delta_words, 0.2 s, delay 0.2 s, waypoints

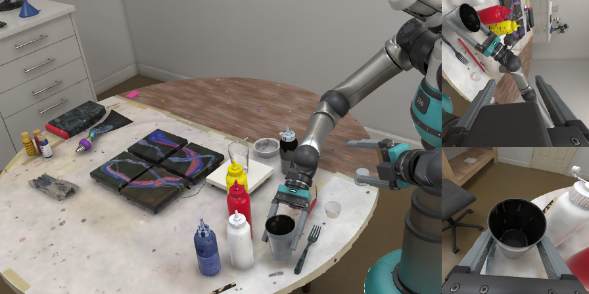R 47 873 888, -40 55 -74, -88 0 48, 64. L 228 648 881, -49 41 77, -22 -91 34, 72. Camera 1702, -6 55 84, 99 11 0

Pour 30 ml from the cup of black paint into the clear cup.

R up 30 away 10 tipaway 1 ccw 1 close 5 L right 0
